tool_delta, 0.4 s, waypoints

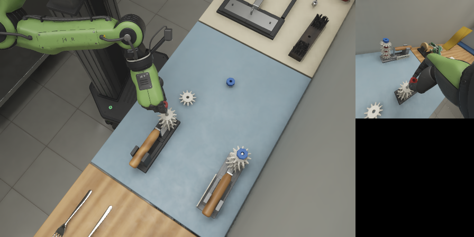R -50 747 333, 22 97 2, 9 0 -100, 7, tips 15 32 124, 15 63 126, 6 44 64, -10 42 57. Base. Camera 916, -1 93 36, 100 1 0

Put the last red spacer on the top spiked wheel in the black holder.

R503503505501499498493t501509498i501491498m500500500r500500500 B500500500
